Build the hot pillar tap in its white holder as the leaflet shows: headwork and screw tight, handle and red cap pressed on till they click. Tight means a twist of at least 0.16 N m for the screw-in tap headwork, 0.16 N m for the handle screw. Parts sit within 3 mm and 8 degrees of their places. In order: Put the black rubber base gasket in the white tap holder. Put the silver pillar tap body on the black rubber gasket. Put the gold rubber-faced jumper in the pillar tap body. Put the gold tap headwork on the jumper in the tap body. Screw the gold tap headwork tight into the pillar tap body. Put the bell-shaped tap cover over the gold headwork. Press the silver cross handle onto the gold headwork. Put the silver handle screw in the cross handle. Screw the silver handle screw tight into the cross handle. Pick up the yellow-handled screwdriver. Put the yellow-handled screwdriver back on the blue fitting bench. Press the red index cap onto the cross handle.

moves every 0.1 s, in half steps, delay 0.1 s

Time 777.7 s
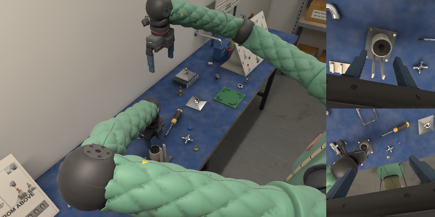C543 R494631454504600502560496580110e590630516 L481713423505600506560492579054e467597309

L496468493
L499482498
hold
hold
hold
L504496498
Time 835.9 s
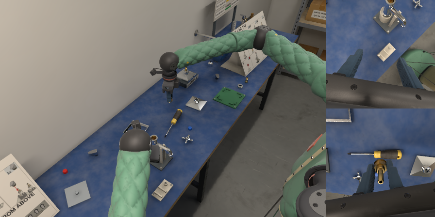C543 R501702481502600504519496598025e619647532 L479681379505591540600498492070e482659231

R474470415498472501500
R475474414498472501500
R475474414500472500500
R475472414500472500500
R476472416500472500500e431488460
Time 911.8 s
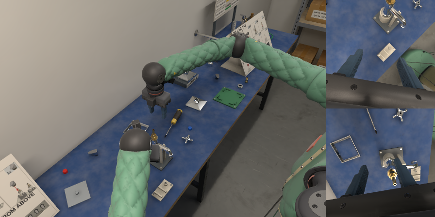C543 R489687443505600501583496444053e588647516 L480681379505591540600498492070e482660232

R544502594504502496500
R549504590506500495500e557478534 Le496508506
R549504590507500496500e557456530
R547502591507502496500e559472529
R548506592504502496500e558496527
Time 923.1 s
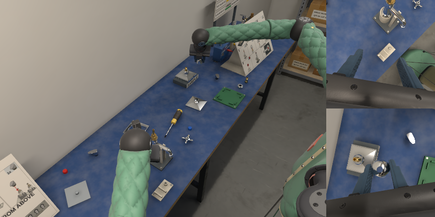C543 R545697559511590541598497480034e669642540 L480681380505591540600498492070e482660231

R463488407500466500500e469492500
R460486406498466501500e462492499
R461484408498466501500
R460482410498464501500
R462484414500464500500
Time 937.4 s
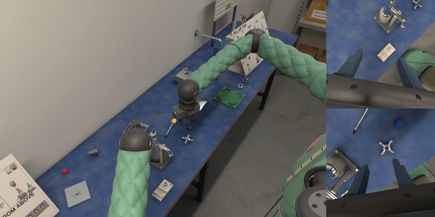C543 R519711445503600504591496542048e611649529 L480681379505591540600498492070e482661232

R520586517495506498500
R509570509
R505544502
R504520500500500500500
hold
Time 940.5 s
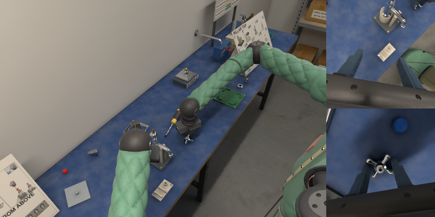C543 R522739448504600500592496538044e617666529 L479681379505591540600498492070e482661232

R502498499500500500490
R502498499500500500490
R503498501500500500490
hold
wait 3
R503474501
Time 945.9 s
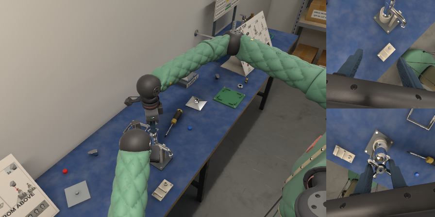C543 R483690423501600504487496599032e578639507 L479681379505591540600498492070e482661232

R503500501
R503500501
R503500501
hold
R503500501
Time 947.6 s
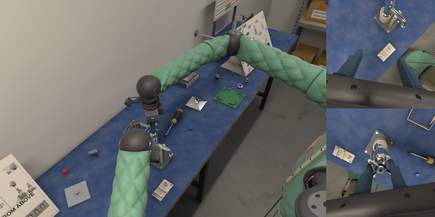C543 R483690423501600504487496599032e577639507 L479681379505591540600498492070e482661232

R504498500
hold
R502500499
R502500499
R504500498
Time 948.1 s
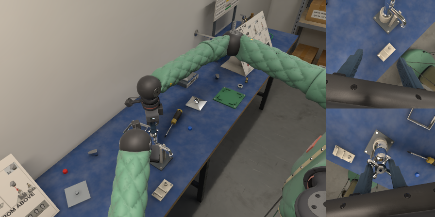C543 R483691423501600504487496599032e578640507 L479681379505591540600498492070e482661232

R504500500
R503502501
R502500504
hold
R503498501
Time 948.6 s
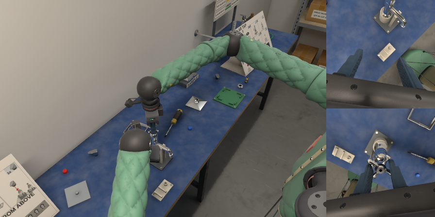C543 R483692423501600504487496599032e578640507 L479681379505591540600498492070e482661232

R503500501
R503500501
R503500501
R504500500
R504500498
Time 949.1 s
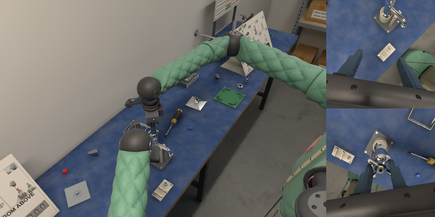C543 R483692423501600504487496599032e578640507 L479681379505591540600498492070e482661232

R502500499
R502500499
hold
R504500500
R505502502
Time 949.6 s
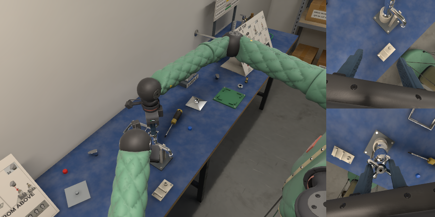C543 R483693423501600504487496599032e577641507 L479681379505591540600498492070e482661232

hold
hold
R503498501
R503500501
hold
hold
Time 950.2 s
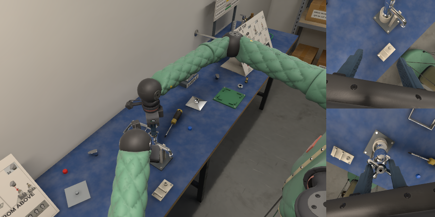C543 R483694423501600504487496599032e578641507 L479681379505591540600498492070e482661232

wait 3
R502498499
hold
R503498501
R503498501
R503500501
R503500501
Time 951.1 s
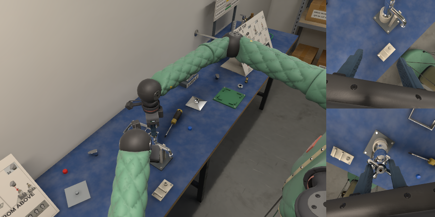C543 R483694423501600504487496599032e578642507 L479681379505591540600498492070e482661232

R503500501
R502500499
hold
R502502499
R503502501
hold
R503502501
R503504501
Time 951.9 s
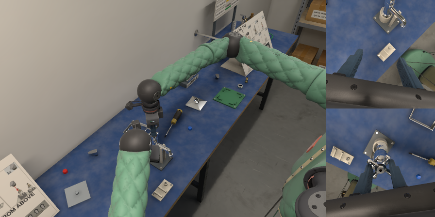C543 R483695423501600504487496599032e577642507 L480681379505591540600498492070e482661232

hold
R503506501
hold
hold
R503508501
hold
R504510500
hold
R503512501
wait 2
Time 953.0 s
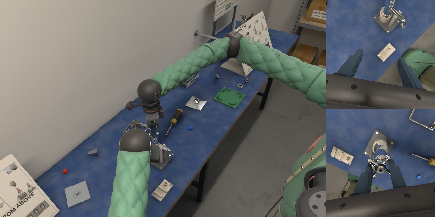C543 R483695423501600504487496599032e578642507 L480681379505591540600498492070e482661232

R503510501
R503506501
R503504501
R503500501
hold
R503498501
R503496501
hold
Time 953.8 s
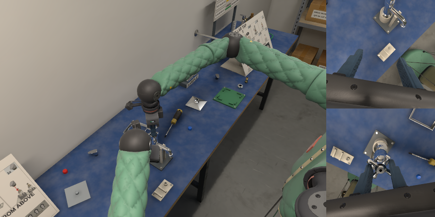C543 R483695423501600504487496599032e577642507 L479681379505591540600498492070e482661232

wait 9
R504494500
hold
R504492498
hold
hold
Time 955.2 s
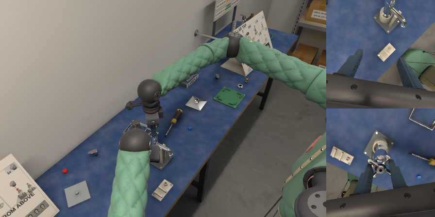C543 R483695423501600504487496599032e578642507 L479681379505591540600498492070e482661232

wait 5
R502496499
R503496501
R503496501
R503496501
hold
hold
R503496501498500501518
hold
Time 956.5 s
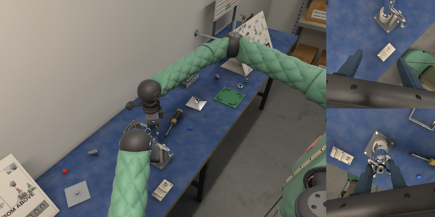C543 R483695423501600504487496599032e577642507 L479681379505591540600498492070e482661232

hold
hold
hold
hold
R504486500500500500510
R503466501
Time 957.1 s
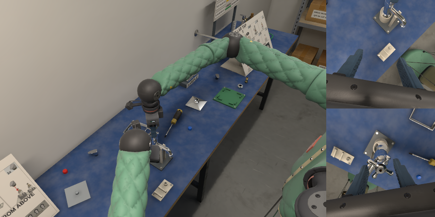C543 R483695423501600504486497599050e578642508 L479681379505591540600498492070e482661232

R512454505500498504500
R526454512498496510500
R542460522497492517500
R554474529496490524500
R558488532494488528500
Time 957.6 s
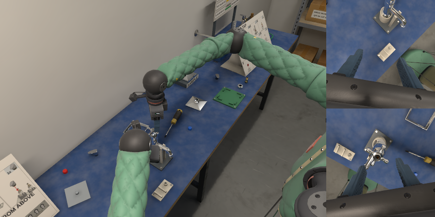C543 R487686425494600503484496599060e584638512 L479681379505591540600498492070e482661232

R554498527491488527500
R548504521491486527500
R548508516491486527500
R548506516491486527500
R549506518490486525500
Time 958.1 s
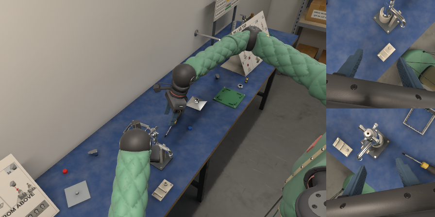C543 R500685432470595494473497596060e606645526 L479681379505591540600498492070e482661232

R547506519490488525500
R546508520491488527500e592540533
R539506516492488524500
R530504512493490517500
R518500505495496509520
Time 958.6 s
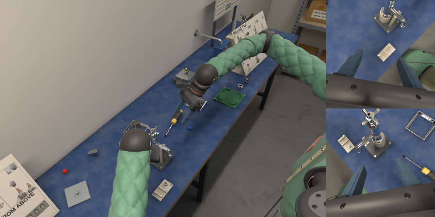C543 R512688437450585482463497593060e630655535 L480681379505591540600498492070e482661232

hold
hold
hold
hold
hold
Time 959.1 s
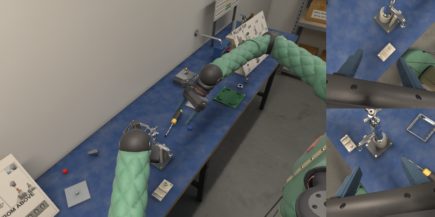C543 R514688437447583480461498592080e634656536 L479681379505591540600498492070e482661232

L511512504496494500460
L517532507490488498460
L522548514485484496460
L524556517480480496460
L523560515479478497480
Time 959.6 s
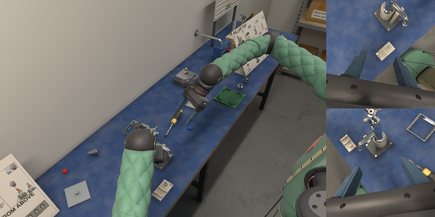C543 R514688437447583480461498592080e634656536 L482687381504594535600496499044e479664236

L524562513479476497500
L524560513480476496500
L528560515480476496500
L526560516479478497500e476532561
L526558516479478497500
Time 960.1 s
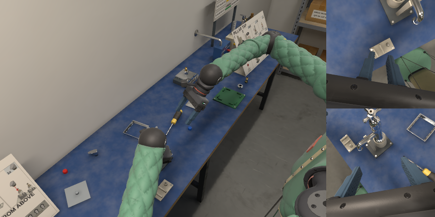C543 R514688437447583480461498592080e634656536 L487705384502598517597494522024e474672249

L528558515480478496500
L529562513481478498500
L525568510486484498500
L518568509493492499500
L514556506
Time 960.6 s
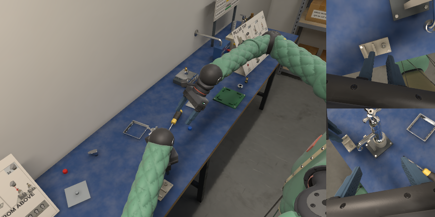C543 R514688437447583480461498592080e634656536 L492720388502600502592497539024e470681262

L508536503
L505516502500500500500
hold
hold
hold
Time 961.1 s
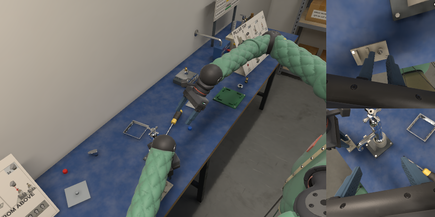C543 R514688437447583480461498592080e634656536 L495731389503600500591497541024e471685264

L502500499
L502504499
L503508501
L503510501
L503506501
hold
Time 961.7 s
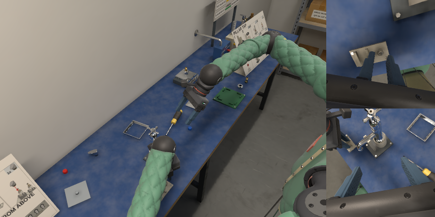C543 R514688437447583480461498592080e634656536 L495733389503600500591497541024e471686264

hold
L503498501500500500488
L503502501
L503506501
L503508501
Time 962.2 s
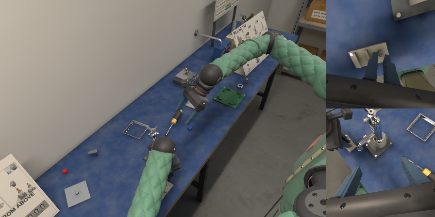C543 R514688437447583480461498592080e634656536 L495734389503600500591497541012e472686264

L504508500
L504506500
L503504501
L503502501
hold
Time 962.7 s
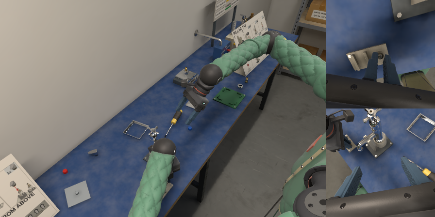C543 R514688437447583480461498592080e634656536 L495737389503600500591497541012e472687264

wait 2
L502498499
L501498497
L501498497
L502500499
L502500499
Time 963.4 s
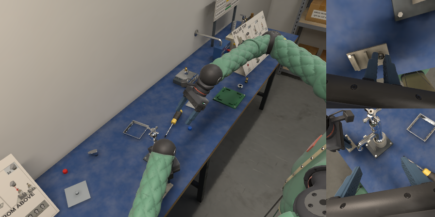C543 R514688437447583480461498592080e634656536 L495737389503600500591497541012e472688263

L502500499
L502500499
hold
L504500498
L504502500
